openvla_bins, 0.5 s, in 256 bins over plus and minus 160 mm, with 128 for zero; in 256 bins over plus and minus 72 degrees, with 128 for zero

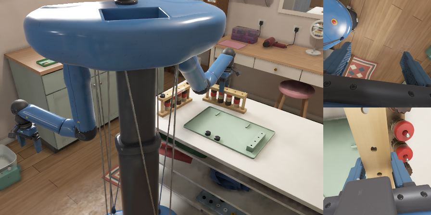R 382 -116 1775, -2 86 51, 58 -41 70, 49. L -638 192 1407, -2 85 52, -90 -23 36, 94. Base. Camera 1768, 2 -85 -52

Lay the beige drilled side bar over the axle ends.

129 122 131 128 128 128 107 128 128 128 128 128 128 255 128 128 128
